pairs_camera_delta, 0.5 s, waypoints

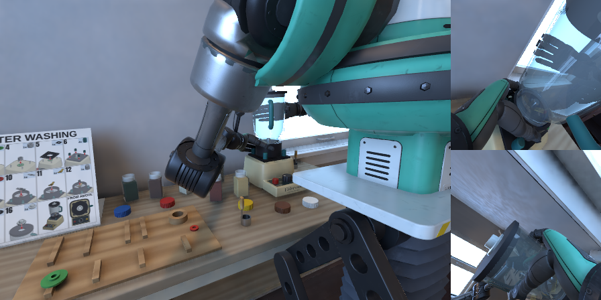R 178 -160 873, -58 26 -77, -81 -8 59, 96, tips 13 -19 119, 20 112 121, 4 113 122, -13 112 119, -28 102 103. L 164 -20 887, 93 29 22, 16 22 -96, 96, tips 14 10 123, 21 -103 125, 4 -102 126, -13 -100 122, -28 -101 104. Base. Camera 343, -3 -97 -24

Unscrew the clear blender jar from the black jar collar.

R: position x=-1 y=-2 z=-1 rotation rx=+0.1 ry=-4.8 rz=-0.6 grip=-1 thumb thumb_x=+0 thumb_y=+19 thumb_z=+4 index index_x=+2 index_y=-16 index_z=+5 middle middle_x=+1 middle_y=-7 middle_z=+1 ring ring_x=+0 ring_y=+0 ring_z=-1 little little_x=-1 little_y=+0 little_z=+0 | L: position x=+1 y=+1 z=-2 rotation rx=-0.1 ry=+0.1 rz=+0.0 grip=-14 thumb thumb_x=+1 thumb_y=-48 thumb_z=+0 index index_x=-1 index_y=+25 index_z=+4 middle middle_x=+0 middle_y=+17 middle_z=+1 ring ring_x=+0 ring_y=+11 ring_z=+2 little little_x=+0 little_y=-1 little_z=+0
